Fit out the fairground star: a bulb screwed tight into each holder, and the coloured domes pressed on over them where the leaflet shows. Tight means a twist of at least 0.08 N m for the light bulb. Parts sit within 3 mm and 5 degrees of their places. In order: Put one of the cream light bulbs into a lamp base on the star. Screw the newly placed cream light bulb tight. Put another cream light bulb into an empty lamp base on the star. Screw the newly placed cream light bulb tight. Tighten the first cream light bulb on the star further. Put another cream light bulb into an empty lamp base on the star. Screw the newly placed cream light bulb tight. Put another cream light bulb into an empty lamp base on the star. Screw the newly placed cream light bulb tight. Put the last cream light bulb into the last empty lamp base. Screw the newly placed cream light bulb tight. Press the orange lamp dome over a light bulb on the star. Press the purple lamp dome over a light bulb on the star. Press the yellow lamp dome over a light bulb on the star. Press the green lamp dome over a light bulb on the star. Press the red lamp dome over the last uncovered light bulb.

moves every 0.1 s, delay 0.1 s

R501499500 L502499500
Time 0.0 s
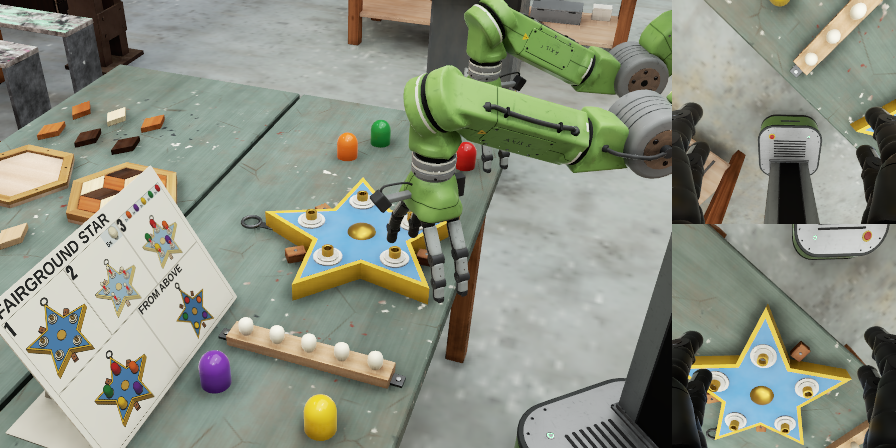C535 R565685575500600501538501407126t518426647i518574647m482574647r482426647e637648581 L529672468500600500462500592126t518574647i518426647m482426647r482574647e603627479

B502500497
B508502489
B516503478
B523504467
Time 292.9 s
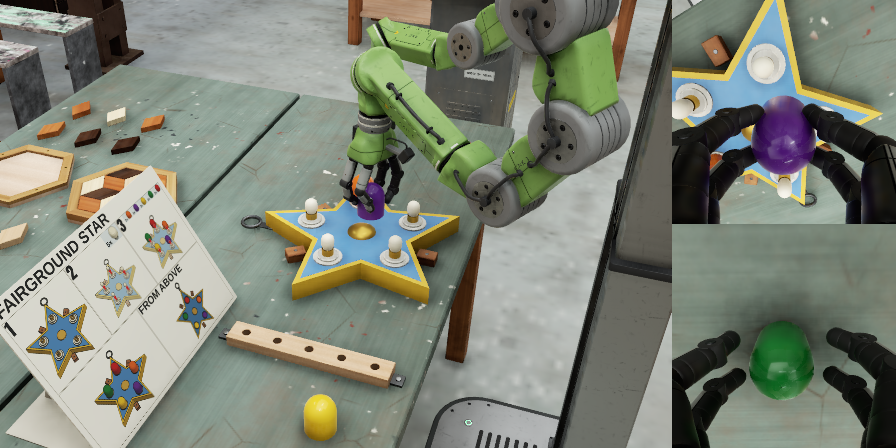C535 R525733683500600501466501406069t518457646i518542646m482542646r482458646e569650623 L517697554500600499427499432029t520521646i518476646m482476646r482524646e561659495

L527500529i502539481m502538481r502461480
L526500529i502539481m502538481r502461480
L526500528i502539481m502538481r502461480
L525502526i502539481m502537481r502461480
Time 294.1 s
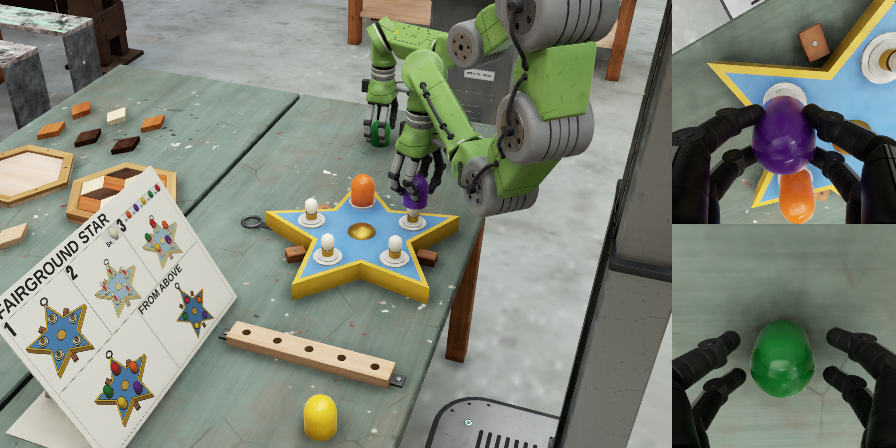C535 R525733683500600501466501406069t518457646i518542646m482542646r482458646e569650623 L537711576500600499427500432028t520521646i518477646m482477646r482524646e562664504

L500513499i503538481m503537481r503461480
L500512499t497480492i503531487m503530488r503469487
L500509499t498482493i503528489m503527489r503472488
L500506499i503528489m503527489r503472488
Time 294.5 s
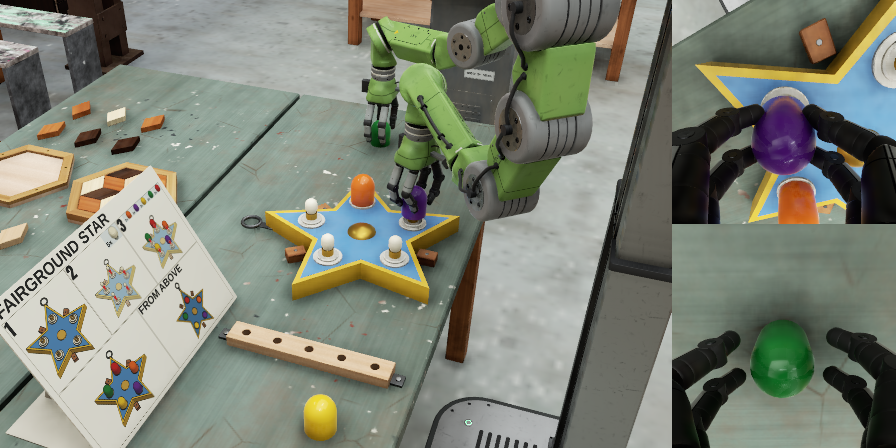C535 R525733683500600501466501406069t518457646i518542646m482542646r482458646e569650623 L537717577500600499427500432029t520522646i518476646m482476646r482524646e562664504

L501503499i503528489m503527489r503471488
L501502498i503528489m503527489r503471488
Li503528489m503527489r503471488
Li503528489m503527489r503471488
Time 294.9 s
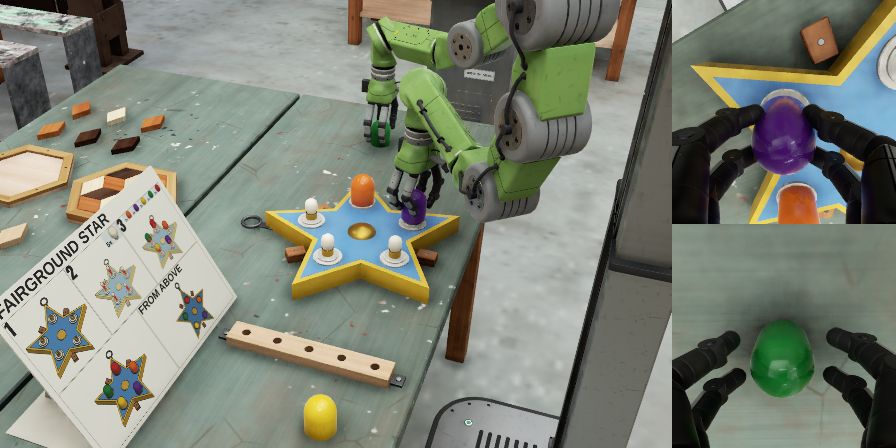C535 R525733683500600501466501406069t518457646i518542646m482542646r482458646e569650623 L537718576500600500427500432029t520522646i518476646m482476646r482524646e562665503

Li503528489m503527489r503471488
Li503528489m503527489r503471488
Li503528489m503527489r503471488
Li504528489m504527489r503471488
L500499498i504528489m504527489r504471488
Li504528489m504527489r504471488
Li504528489m504527489r504471488
Li504528489m504527489r504471488
Li504528489m504527489r504471488
Li504528489m504527489r504471488
L501501499i504528489m504527489r504471488
L501502499i504528489m504527489r504471488
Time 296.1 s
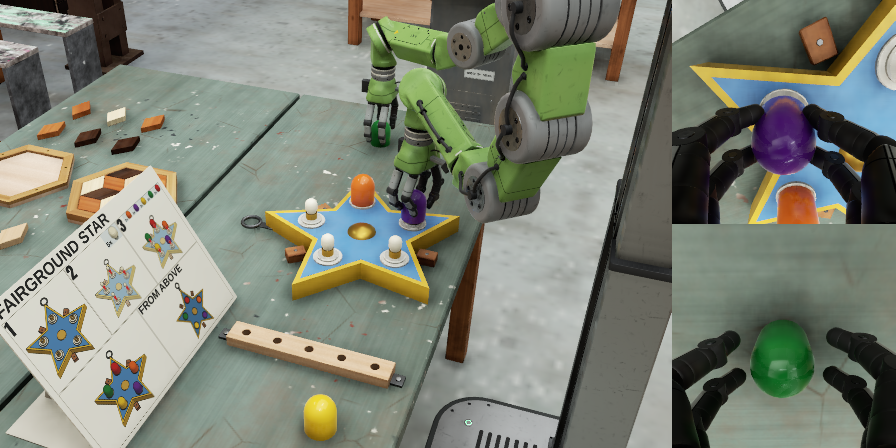C535 R525733683500600501466501406069t518457646i518542646m482542646r482458646e569650623 L537718576500600500427500432029t520522646i518476646m482476646r482524646e562665503

L500502499i504528489m504527489r504471488
L500502499i504528489m504527489r504471488
L500503499i504528489m504527489r504471488
L501503499t497482493i504528489m504527489r504471488
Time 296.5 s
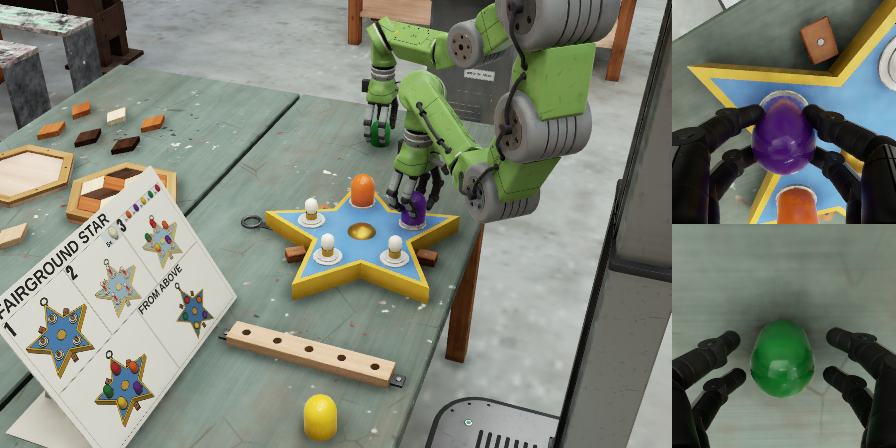C535 R525733683500600501466501406069t518457646i518542646m482542646r482458646e569650623 L536720576500600500427500432029t520522646i518476646m482476646r482524646e562665503

L501503499i504528489m504527489r504471488
L501503499i504528489m504527489r504471488
L500503499i504528489m504527489r504471488
L500503498i504528489m504527489r504472488
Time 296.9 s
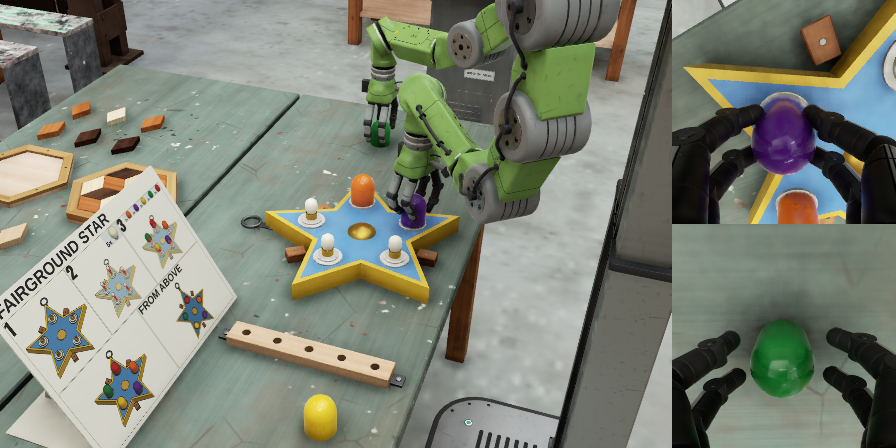C535 R525733683500600501466501406069t518457646i518542646m482542646r482458646e569650623 L537721576500600500427500432029t519522646i518476646m482476646r482524646e562665503

L501504498t498480492i504530487m504529488r504470487
L501505499t498477490i504534485m504533485r504466484
L501505499t498475488i504537482m504536483r504463481
L501506499t498473488i504538481m504537482r504461480
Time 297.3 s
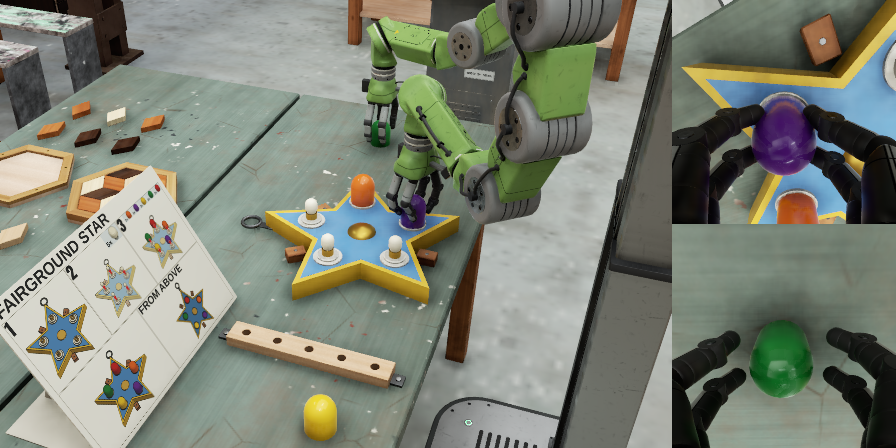C535 R525732683500600501466501406069t518457646i518542646m482542646r482458646e569650623 L536721576500600500427500432029t519522646i518477646m482476646r482524646e562665503

Li504538481m504537482r504461480
Lt499473488r500462481
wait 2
L501504498
L501502498
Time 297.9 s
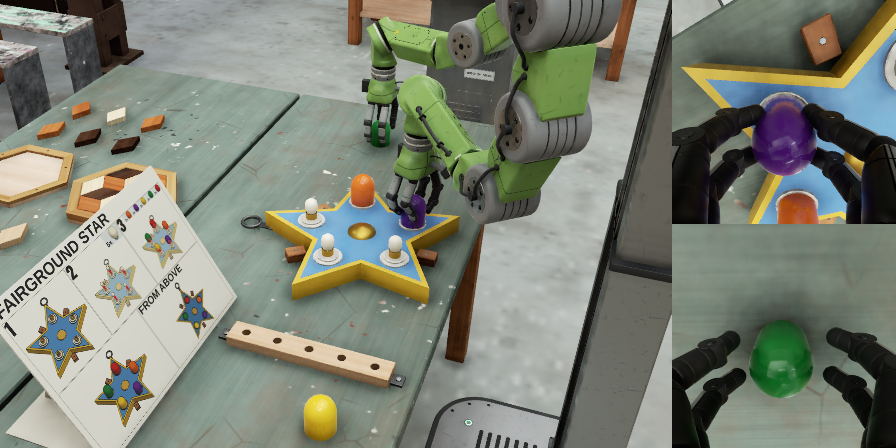C535 R525733683500600501466501406069t518457646i518542646m482542646r482458646e569650623 L536721576500600500427500432028t520521646i518477646m482477645r482524646e562665503

L501500498
L501499499
L501498499
hold
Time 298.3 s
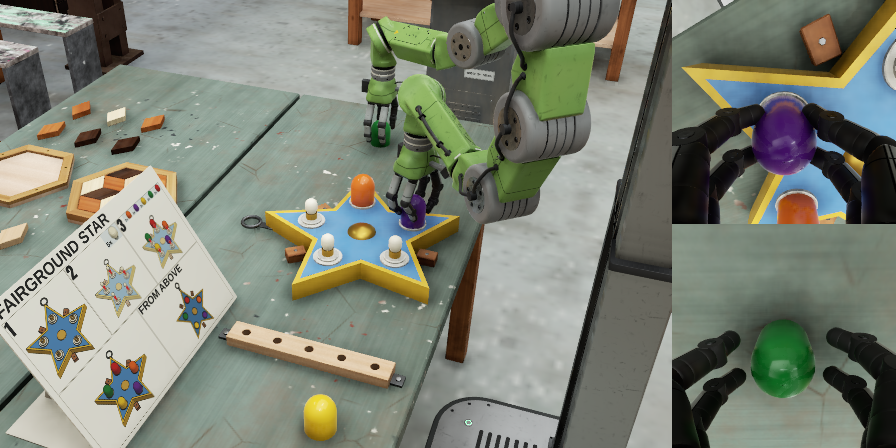C535 R525733683500600501466501406069t518457646i518542646m482542646r482458646e569650623 L536721576500600500427500432028t520521646i518477646m482477645r482524646e562665503

L501497499
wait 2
Lt499486495i500521493m500520493r500479493
Lt500499500i500501500m500501500r500499500
Lt500501500i500499500m500499500r500501500
Lt500501500i500499500m500499500r500501500
Lt500501499i500499499m500499499r500501499
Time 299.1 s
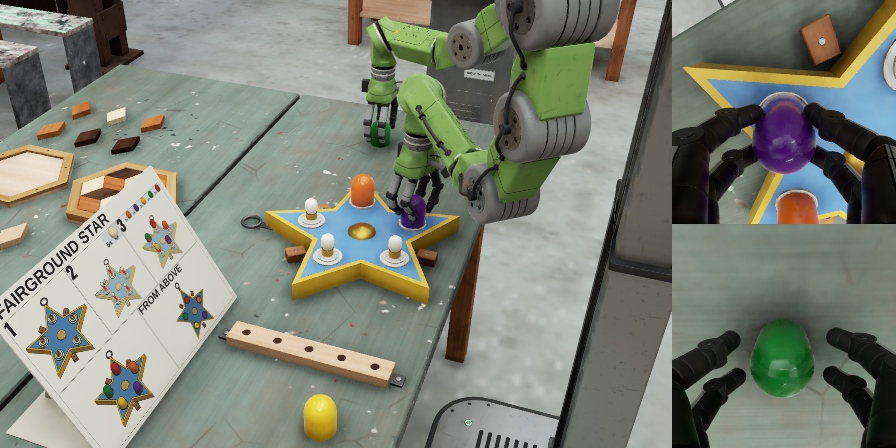C535 R525733683500600501466501406069t518457646i518542646m482542646r482458646e569650623 L536721576500600500427500432033t521524646i518474647m482474646r482527647e562665503

Lt500502499i500498499m500498499r500501499
Lt499510500i500491500m500491500r500508500
Lt498518500i500484500m500483500r500515500
L500500498t498518500i500484500r500517500
Lt498510500i500490500m500490500r500510500
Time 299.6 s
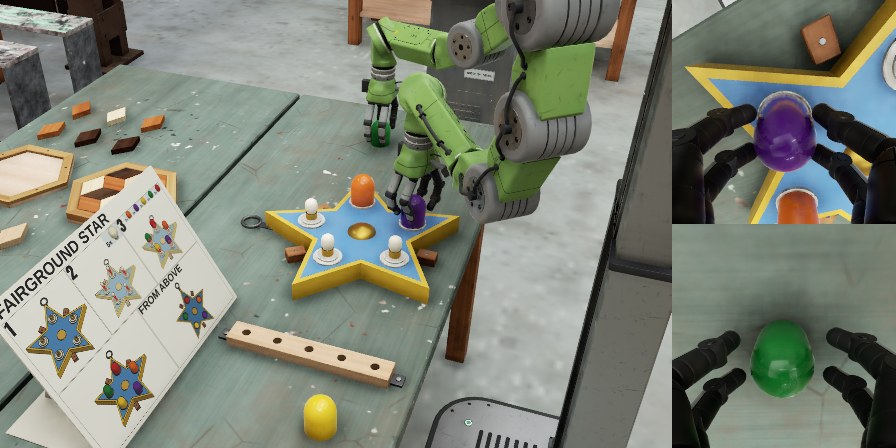C535 R525733683500600501466501406069t518457646i518542646m482542646r482458646e569650623 L536720576500600500427500432062t519540646i518461646m482461646r482540646e562665503

Li500496500m500497500r500503500
Lt500499501m500500501
hold
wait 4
L501498499e499504502
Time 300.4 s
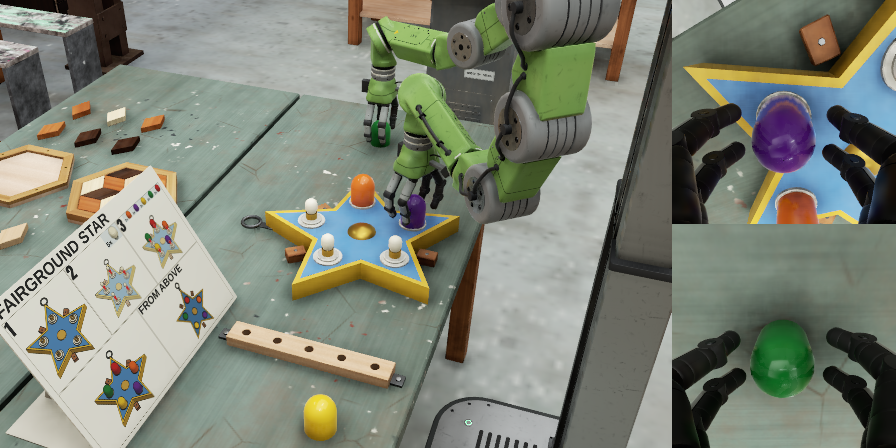C535 R525733683500600501466501406069t518457646i518542646m482542646r482458646e569650623 L536721576500600500427500432068t519542647i518457646m482458647r482543646e562665503

Re499499501 L501495499
L501491499
L501487499
L501483498
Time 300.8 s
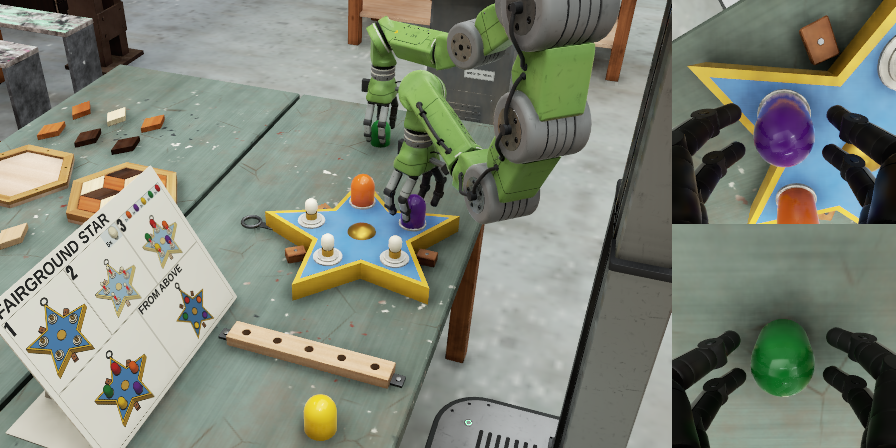C535 R525733683500600501466501406069t518457646i518542646m482542646r482458646e569650623 L537717576500600500427500432068t519542647i518457646m482458647r482543646e562665503

L500478498
L498476494
L496476488
L493481477
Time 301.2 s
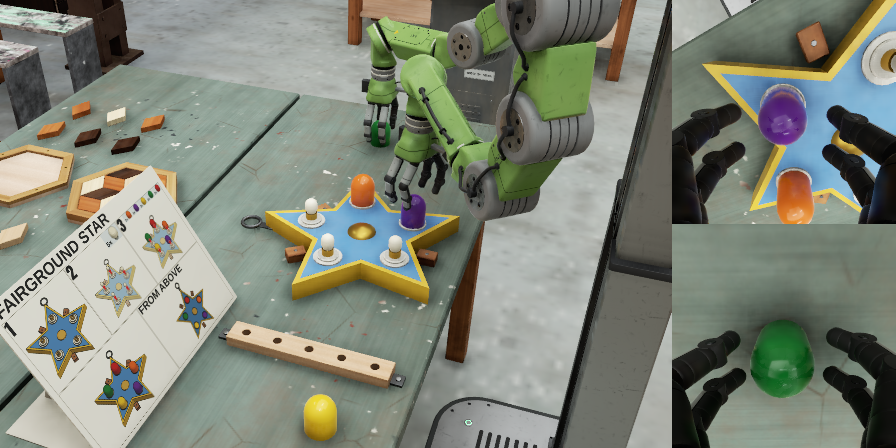C535 R525733683500600501466501406069t518457646i518542646m482542646r482458646e569650623 L536707574500600500427500432068t519542647i518457646m482458647r482543646e562663503

L489488467
L487494462
L487497462
L487499462
